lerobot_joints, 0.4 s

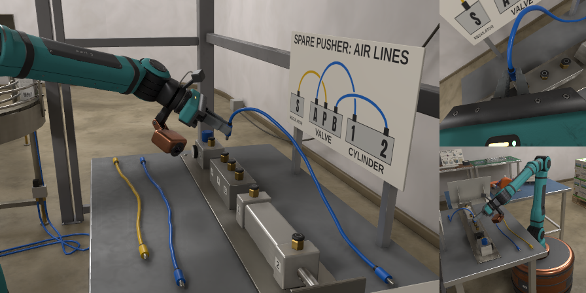R joints -47 -16 122 -58 44 -92, 532 312 159, 84 3 -55, -6 -99 -15, 14. Camera 467 -728 452, 4 95 -31, 100 -5 1
{"j1.pos": -47.2, "j2.pos": -16.4, "j3.pos": 121.8, "j4.pos": -58.2, "j5.pos": 44.4, "j6.pos": -91.7, "grip.pos": 13}

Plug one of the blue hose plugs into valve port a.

{"j1.pos": -46.8, "j2.pos": -19.7, "j3.pos": 127.7, "j4.pos": -73.6, "j5.pos": 39.5, "j6.pos": -90.8, "grip.pos": 0}
